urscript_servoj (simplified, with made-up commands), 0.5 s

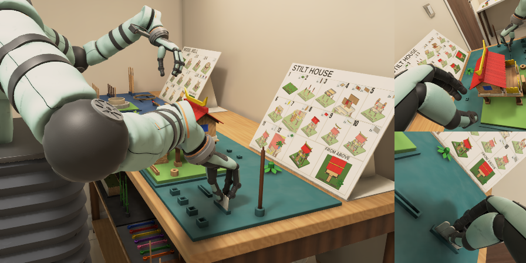R joints 21 63 -44 121 39 -74 87, 421 -274 38, 5 0 -100, 100 -3 5, 0, tips 13 34 105, 18 44 105, 4 45 106. L joints 41 48 -14 103 117 -97 23, 468 176 241, -18 -26 -95, -61 78 -10, 30, tips 12 -18 105, 18 -61 105, 4 -60 106. Torso joints 303. Base. Camera 77 -902 388, 40 87 -28, 91 -41 0
right: servoj([0.3580, 1.1050, -0.7661, 2.1156, 0.6824, -1.2862, 1.5165])
right: rq_move(255)
right: set_thumb([0.013, 0.034, 0.105])
right: set_index([0.018, 0.044, 0.105])
right: set_middle([0.004, 0.045, 0.106])
left: servoj([0.7119, 0.8441, -0.2530, 1.8041, 2.0418, -1.6881, 0.4069])
left: rq_move(161)
left: set_thumb([0.012, -0.018, 0.105])
left: set_index([0.018, -0.061, 0.105])
left: set_middle([0.004, -0.060, 0.106])
set_torso([0.303])
set_base([0.000, 0.000, 0.0000])

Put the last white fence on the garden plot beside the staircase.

right: servoj([0.3875, 1.1380, -0.7304, 2.2089, 0.7818, -1.3967, 1.5614])
right: set_thumb([0.015, 0.044, 0.102])
right: set_index([0.018, 0.039, 0.104])
right: set_middle([0.004, 0.041, 0.104])
left: rq_move(160)
left: set_thumb([0.013, -0.019, 0.105])
left: set_index([0.018, -0.060, 0.105])
set_base([0.000, 0.000, 0.0001])
